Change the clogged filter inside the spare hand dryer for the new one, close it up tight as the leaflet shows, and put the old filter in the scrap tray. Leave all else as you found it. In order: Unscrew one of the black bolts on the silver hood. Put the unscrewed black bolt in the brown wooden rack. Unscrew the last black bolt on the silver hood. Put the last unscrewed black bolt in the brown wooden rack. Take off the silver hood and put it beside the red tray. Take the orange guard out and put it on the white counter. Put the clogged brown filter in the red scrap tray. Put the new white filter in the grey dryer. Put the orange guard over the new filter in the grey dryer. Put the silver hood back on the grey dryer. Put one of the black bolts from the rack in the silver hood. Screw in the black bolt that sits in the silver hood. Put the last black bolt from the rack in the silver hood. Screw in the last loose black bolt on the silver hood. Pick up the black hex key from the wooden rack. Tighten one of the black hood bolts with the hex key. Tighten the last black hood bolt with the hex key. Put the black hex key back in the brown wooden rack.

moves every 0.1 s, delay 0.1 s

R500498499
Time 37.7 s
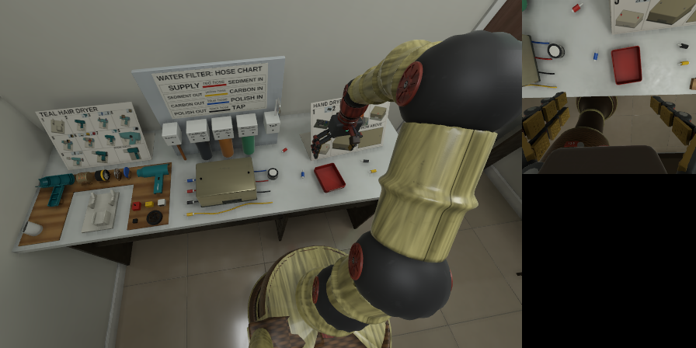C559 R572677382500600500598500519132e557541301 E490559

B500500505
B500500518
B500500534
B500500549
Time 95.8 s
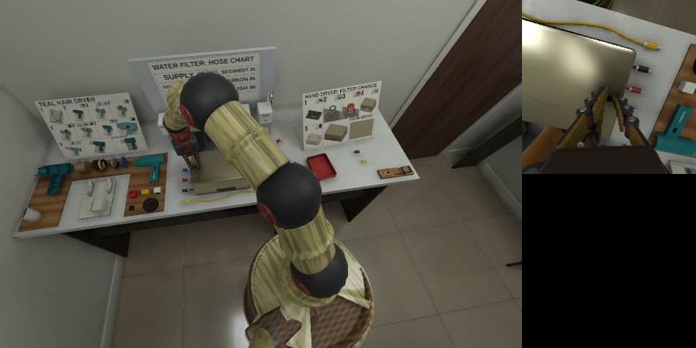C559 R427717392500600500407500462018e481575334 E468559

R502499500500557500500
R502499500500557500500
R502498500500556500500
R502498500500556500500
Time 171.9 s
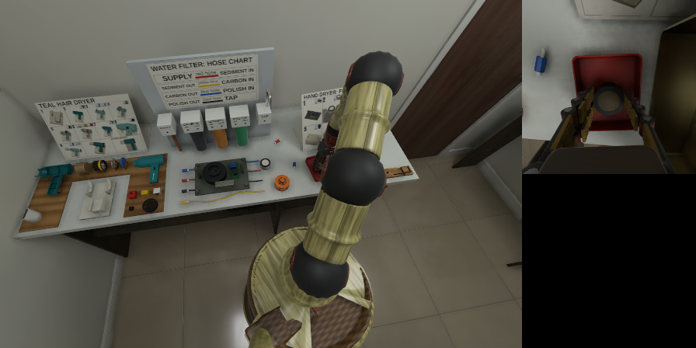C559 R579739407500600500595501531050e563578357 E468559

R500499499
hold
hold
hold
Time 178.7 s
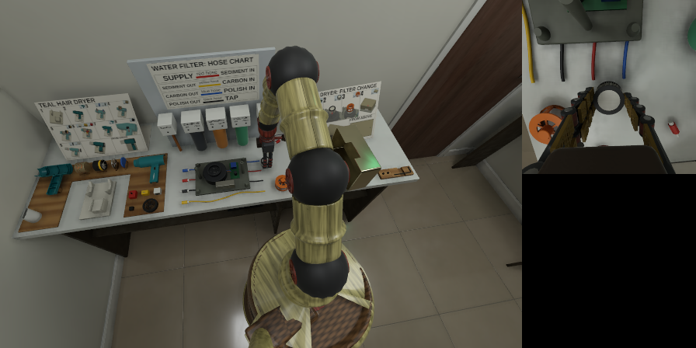C559 R509735412500600500483500599051e520576357 E468559

R492463497
R483462495
R473465491
R460471488
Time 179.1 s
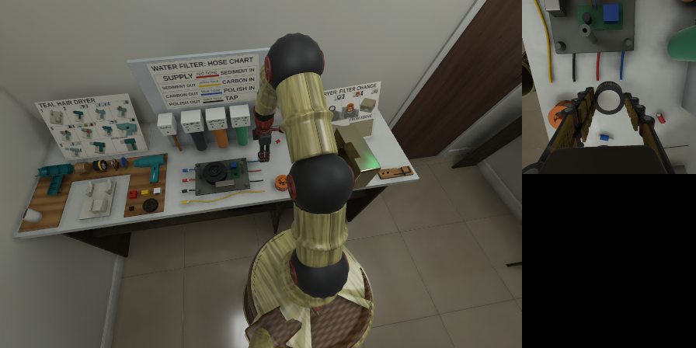C559 R504720411500600500483500599051e519566350 E468559

R451477486
R445484485
R443489485
R442496484
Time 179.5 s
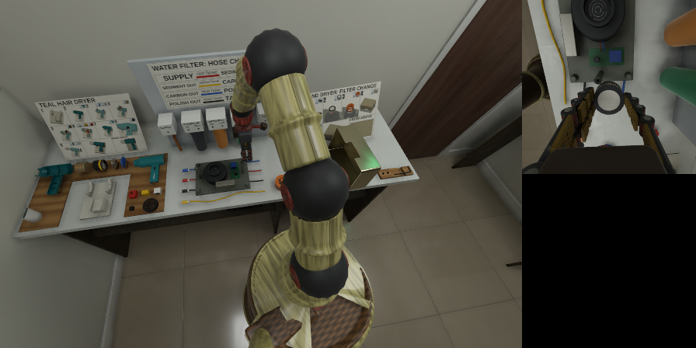C559 R483711406500600500483500599051e510560343 E468559

R442501484
R446505485
R450507487
R460511489
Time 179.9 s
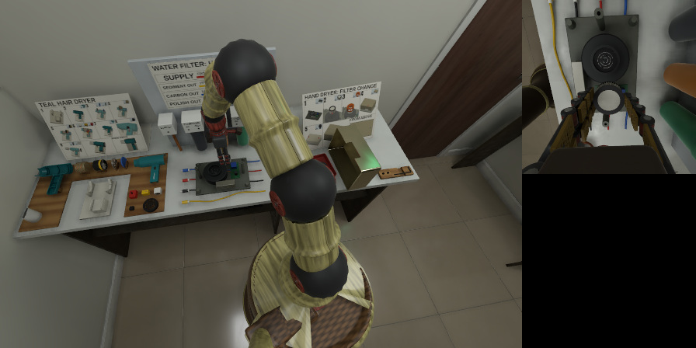C559 R459712399501600500483500599051e498563339 E468559

R470514492
R482515494
R492514497
R498511498
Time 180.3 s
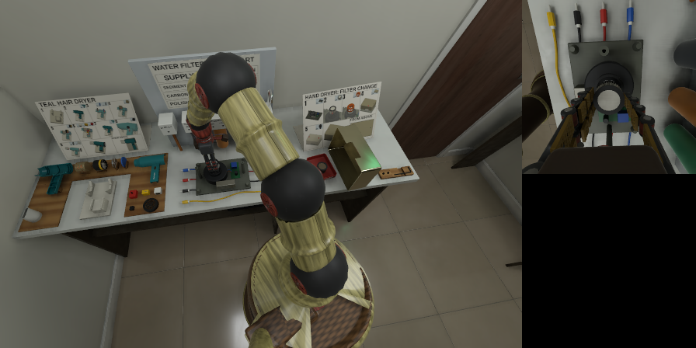C559 R447719396500600500483501599051e489568339 E468559

R501507499
hold
hold
hold
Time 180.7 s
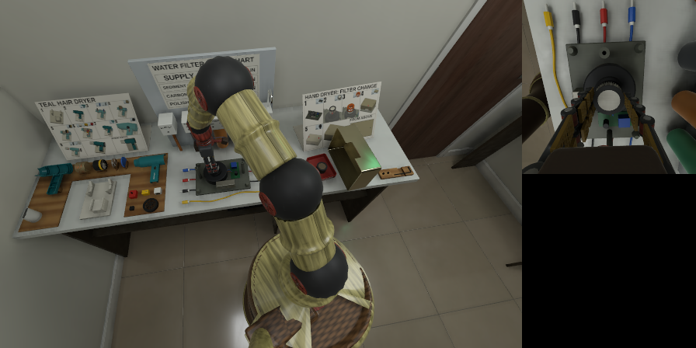C559 R447722395500600500483500599051e488571340 E468559

hold
R502499500
R503499501
hold
hold
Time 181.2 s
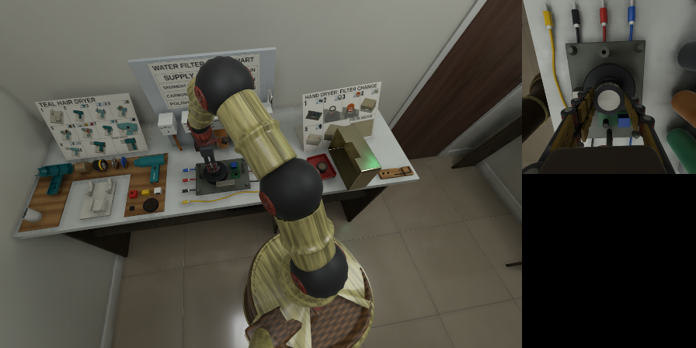C559 R447722396500600500483500599051e488571340 E468559

hold
R502499499
R502501500
R502505500
R501507500
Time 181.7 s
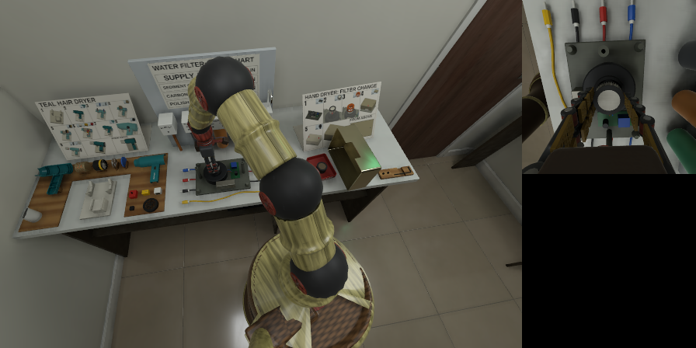C559 R447723396500600500483500599051e488571341 E468559

R502508500
R502507500
R502505500
R501502500
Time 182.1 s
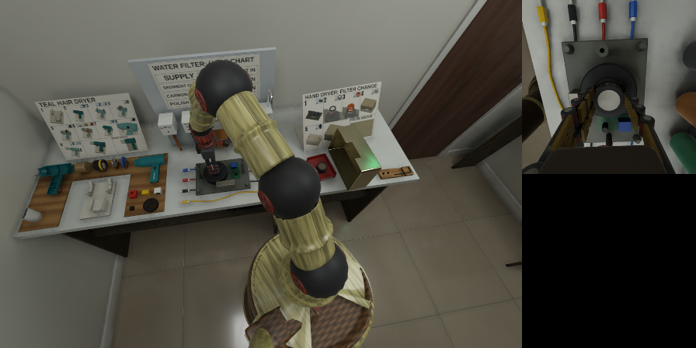C559 R447727396500600499483501599051e487574342 E468559

hold
hold
R502499500500500500521
hold
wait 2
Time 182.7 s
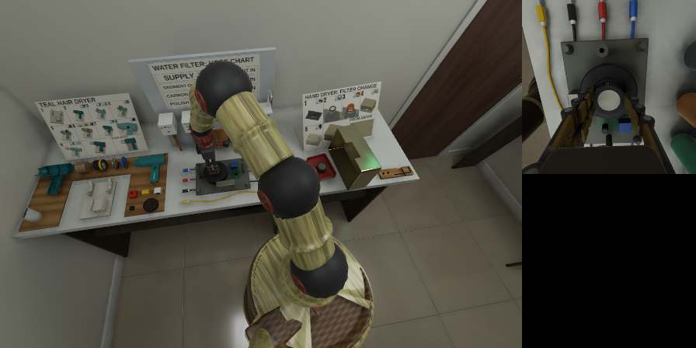C559 R447727396500600499483501599051e487574343 E468559

hold
hold
hold
hold
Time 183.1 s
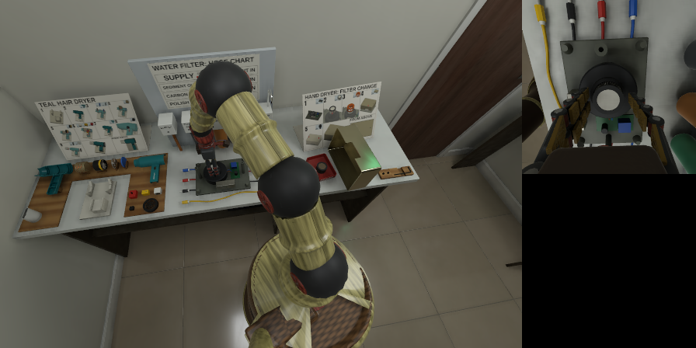C559 R447727396500600499483501599072e487575342 E468559

R501497499
R501493499
R502488499
R506480498
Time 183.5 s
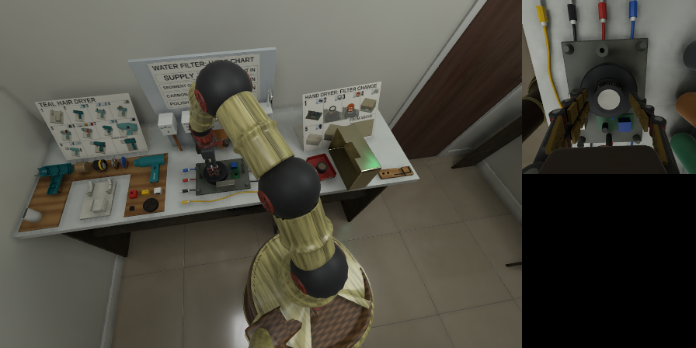C559 R447726396500600499483500599072e487574342 E468559

R511474497500500500472
R521471497
R532473496
R545479494
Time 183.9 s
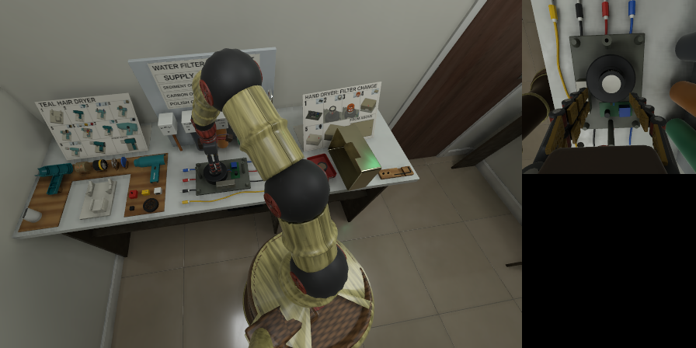C559 R454715395500600500483500599072e492566338 E468559

R555484492
R561490490
R563494489
R565497490
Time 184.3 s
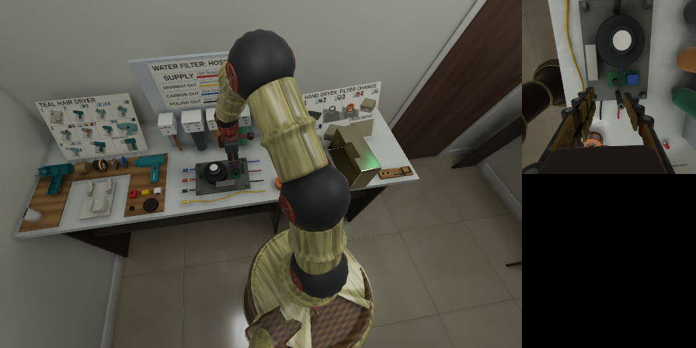C559 R476710392499600500483500599045e504557335 E468559

R566498491
R566501492
R564504492
R560509492
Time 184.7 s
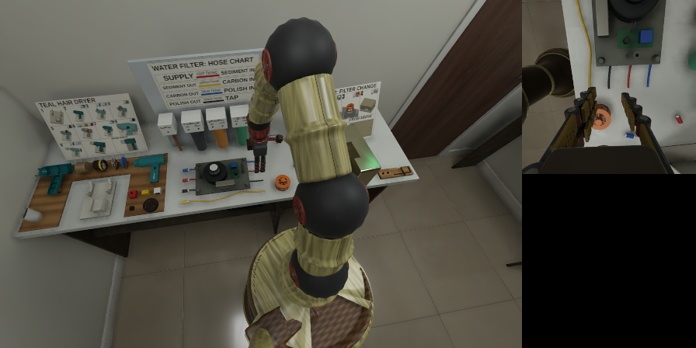C559 R504710389499600500483500599044e519552333 E468559

R555514492
R545520492
R535524493
R523524495
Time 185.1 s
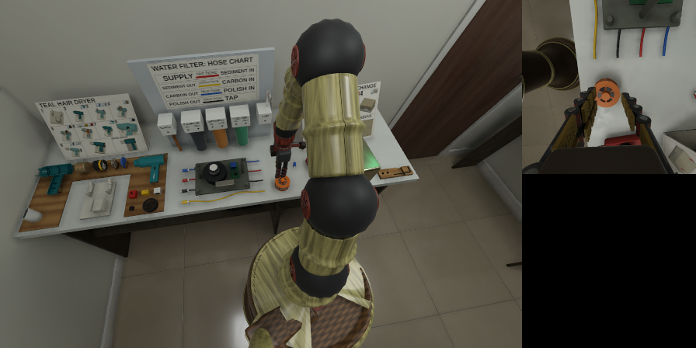C559 R525717386499600499483501599044e530554336 E468559

R513521496
R506515498
R502510499
R500504499
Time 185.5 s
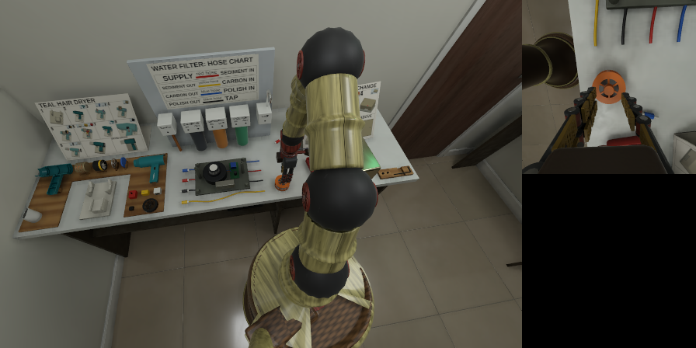C559 R530725385499600499483501599044e533559342 E468559

hold
hold
hold
hold
hold
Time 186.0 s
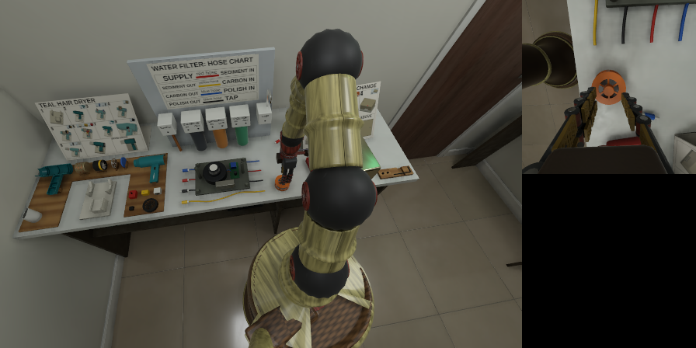C559 R531727385500600499483501599044e533560343 E468559

R498499498
hold
hold
R499498498
hold
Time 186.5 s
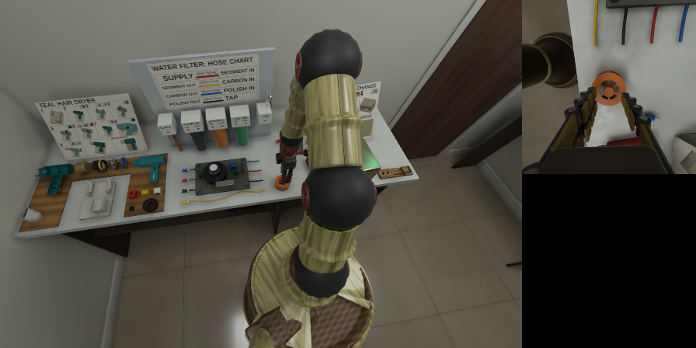C559 R530727385500600499483501599044e533560343 E468559

hold
R500502499
R499507499
R498512498
R498514498
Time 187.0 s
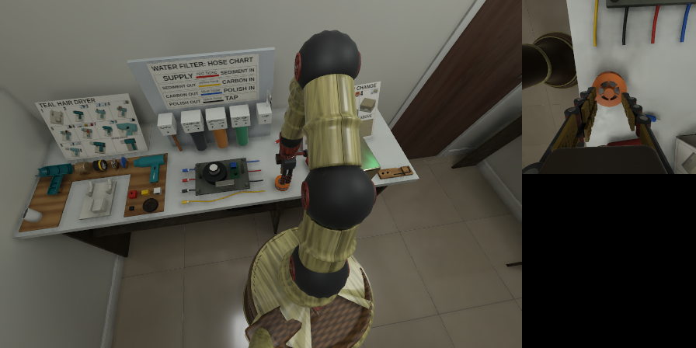C559 R530729385500600499483501599044e533562344 E468559

R499512498
R500508498
hold
R500500498
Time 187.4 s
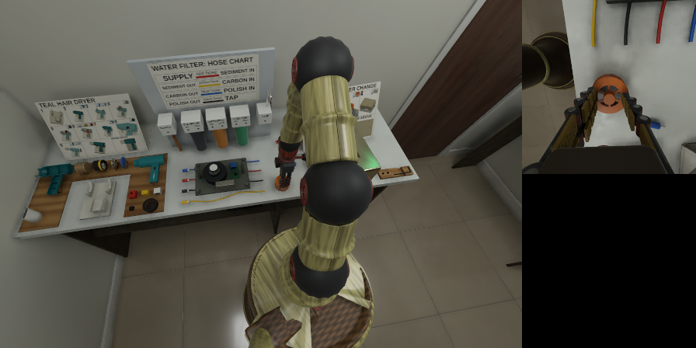C559 R529734385500600499483501599044e532566347 E468559

hold
R499499499500500500460
R500498499500500500460
R500498499500500500460
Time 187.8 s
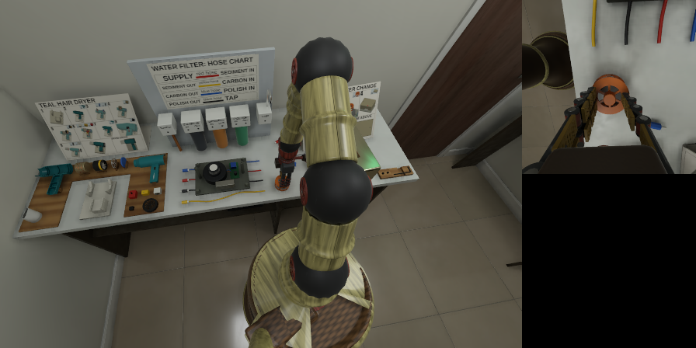C559 R529735385500600499483501599044e532566348 E468559

hold
R500498498501500500463
hold
R499499498500500500500
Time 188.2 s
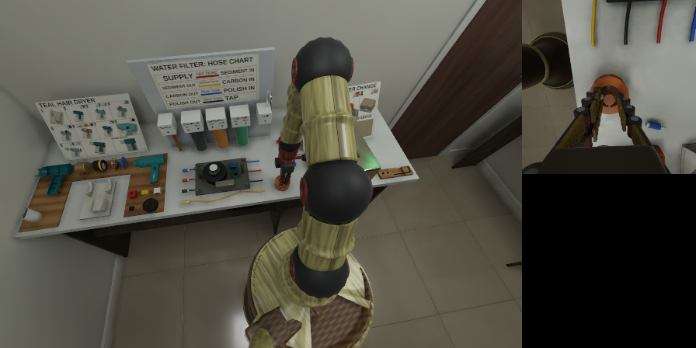C559 R529735385500600499483501599025e532566347 E468559

R499499499
hold
hold
hold
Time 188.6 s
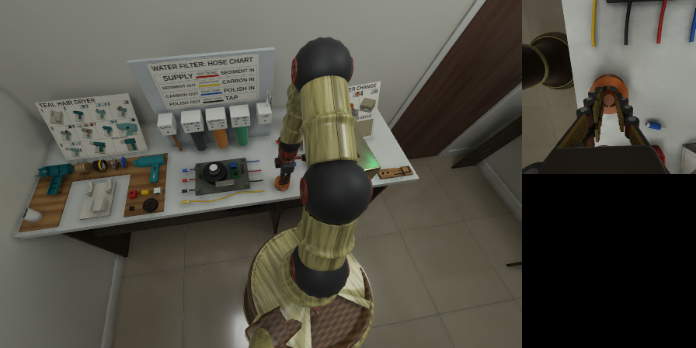C559 R529734385500600500483500599020e532566347 E468559

hold
R500494499
R500488499
R498479500
R495471500
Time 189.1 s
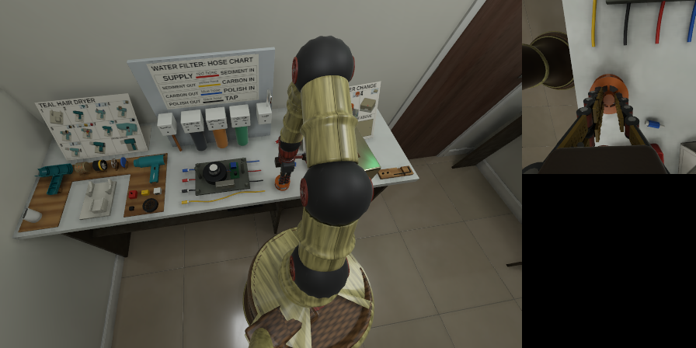C559 R529733385500600500483500599020e532564346 E468559

R488463501
R479459503
R468459504
R458462506
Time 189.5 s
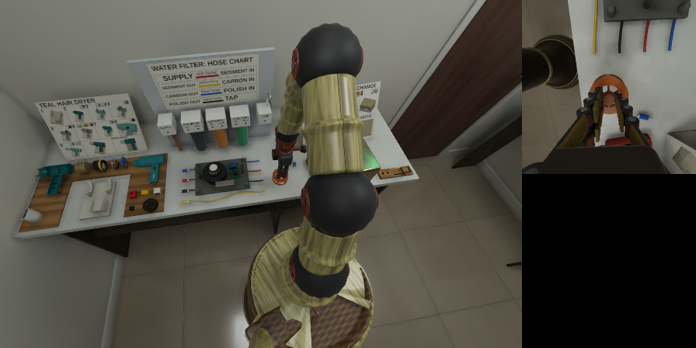C559 R524718386500600500483500599020e530555337 E468559

R451469506
R446477506
R442487506
R439494507
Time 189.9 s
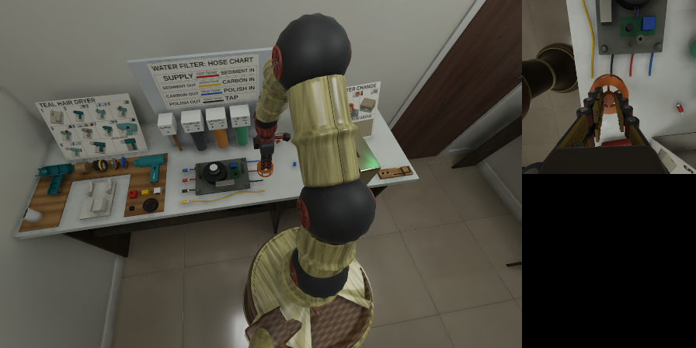C559 R505705389501600500483500599020e521549330 E468559

R437498507
R437498509
R439499509
R442502509
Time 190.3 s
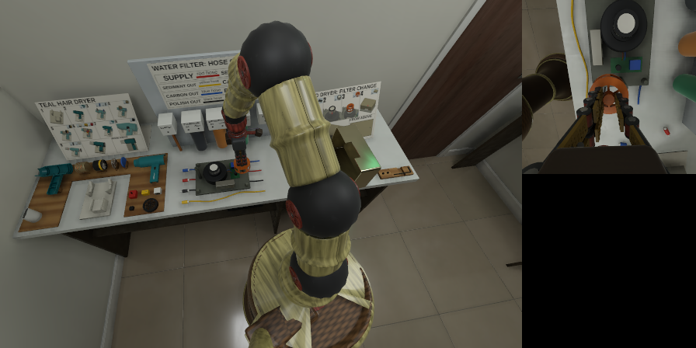C559 R482704391501600500483501599020e508553331 E468559

R446506508
R451509507
R461511504
R473511503
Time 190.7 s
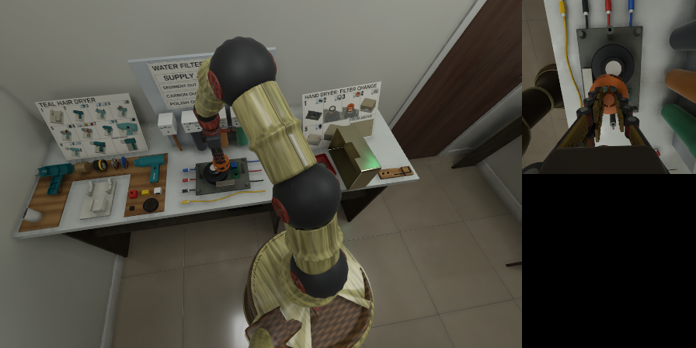C559 R458706395501600499483501599020e496560334 E468559

R486508501
R495505500
R499502500
hold
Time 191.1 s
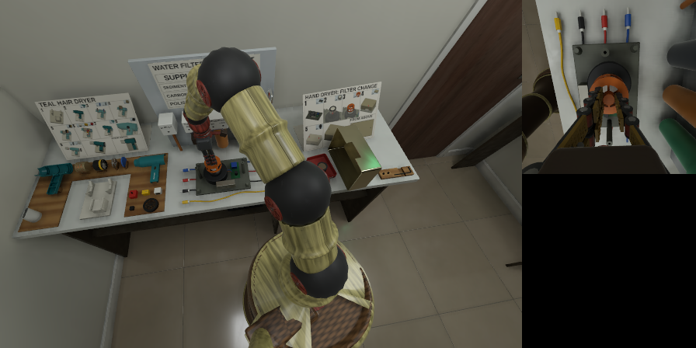C559 R447710396500600500483500599020e491564336 E468559

R501499500
hold
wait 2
R503498500
hold
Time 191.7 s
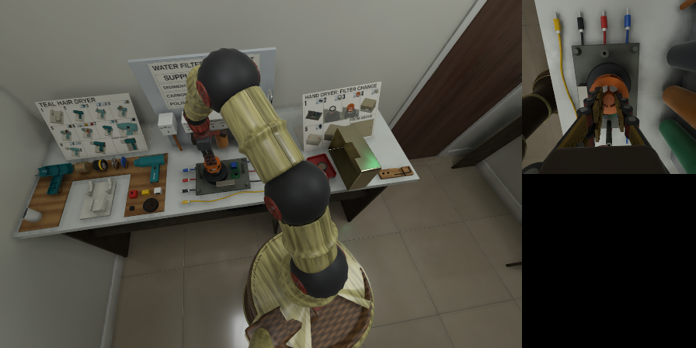C559 R447711396500600500483500599020e491565336 E468559

R503498500
hold
hold
hold
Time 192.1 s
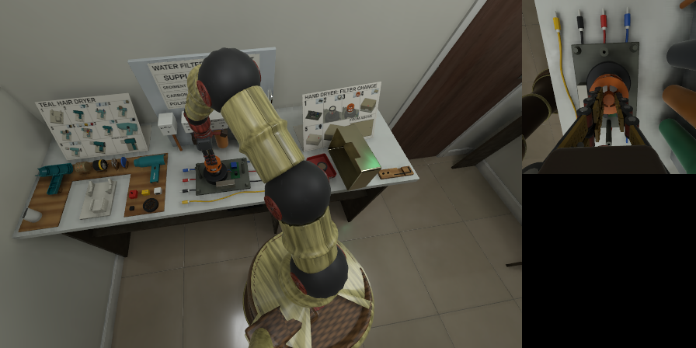C559 R447711396500600500483500599020e491565336 E468559

R501501499
R501504499
R500509499
R500512499
R501514499
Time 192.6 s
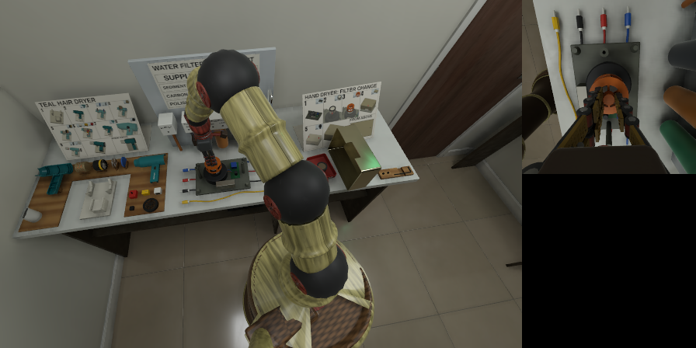C559 R447713396500600500483500599020e490566337 E468559

R501513499
R502511499
R502508499
R501506500
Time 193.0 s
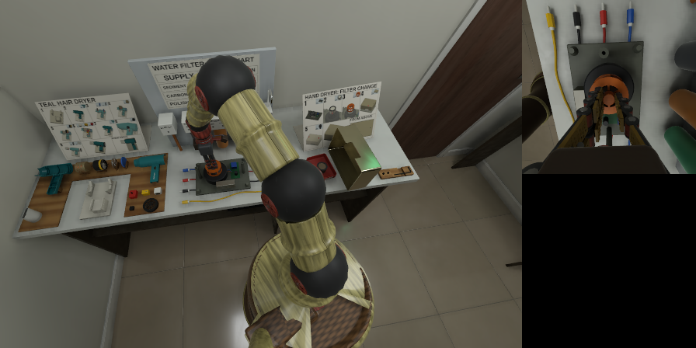C559 R447720396500600500483500599020e489570339 E468559

R501505500
R501504499
Re493505509
R500504499
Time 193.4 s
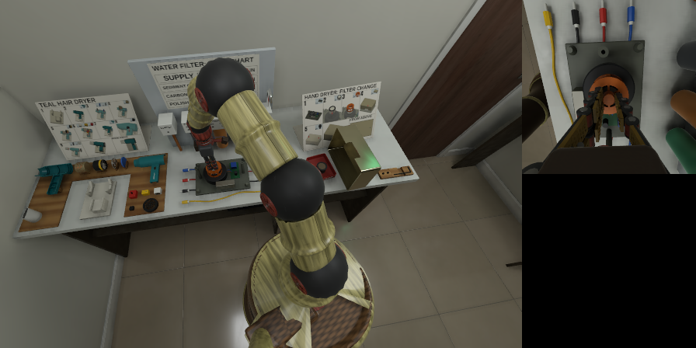C559 R446721396500600500483500599020e487571340 E468559

hold
hold
R501503499
R501502499
R501500499
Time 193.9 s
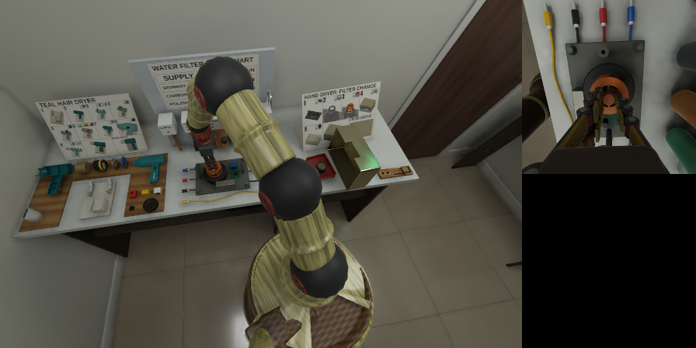C559 R446721396500600500483500599020e487571341 E468559

R501499499
R501498499
R501497499
hold
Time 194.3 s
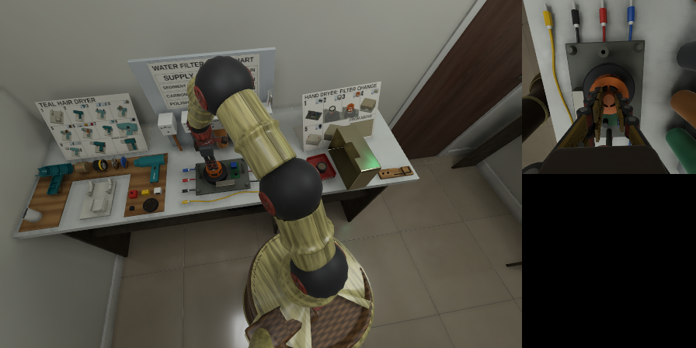C559 R447721396500600500483500599020e487571340 E468559

hold
hold
R501498499500500500524
hold
hold
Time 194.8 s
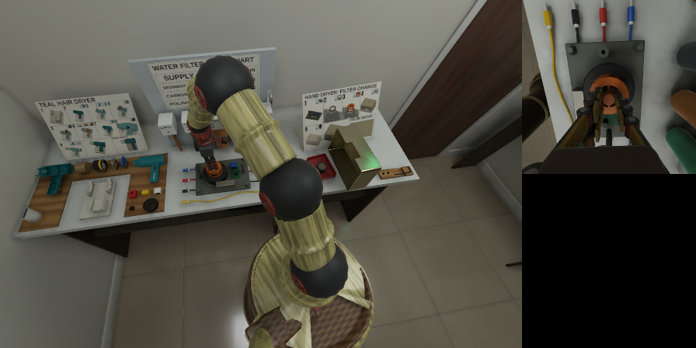C559 R447721396500600500483500599020e488570340 E468559

hold
hold
hold
hold
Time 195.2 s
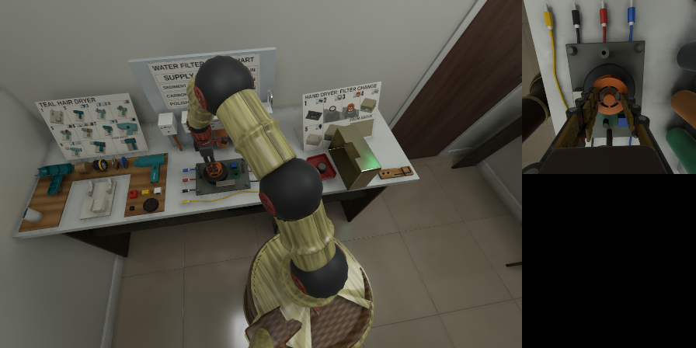C559 R447721396500600500483500599041e488570340 E468559

hold
hold
R501494500
R502489500
R504482500
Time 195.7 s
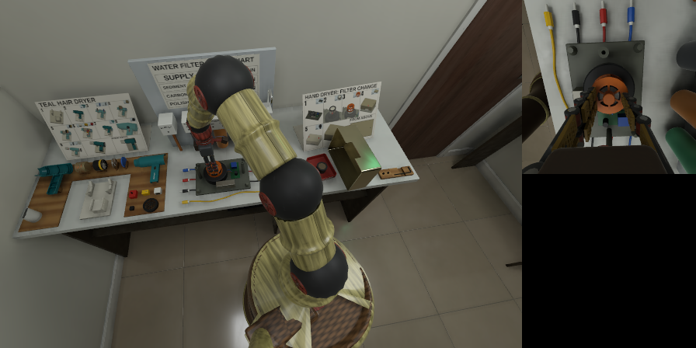C559 R447720396500600500483500599044e488570340 E468559

R509477500500500500536
R520473502500501500500
R532473503500502500500
R544477504500505500500
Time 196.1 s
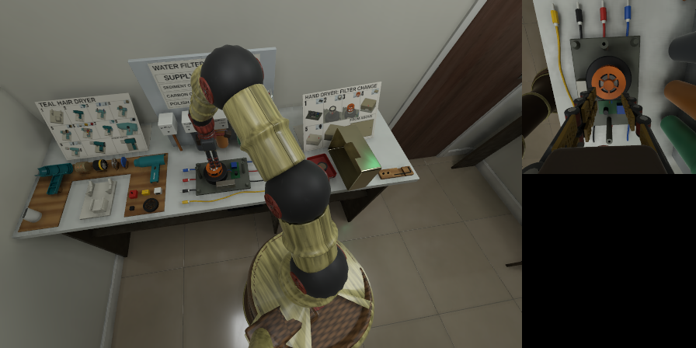C559 R453711397500600500484500599044e493564337 E468559

R553483505499509500500
R558489504499513500500
R560493504500517500500
R560494503500520499500
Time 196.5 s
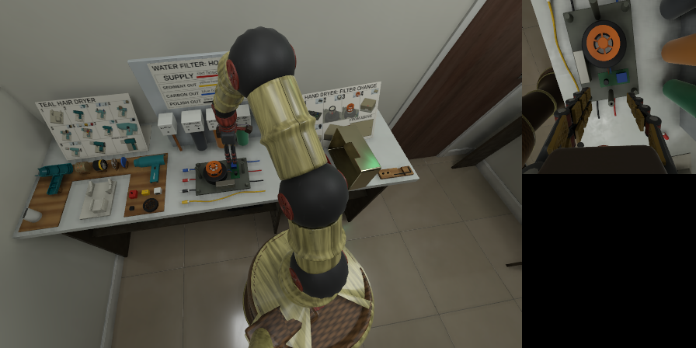C559 R474704399499600500499500600068e505556335 E468559

R559494503500520499500
R558494504500520499500
R558494504500521499500
R558494505500521499500
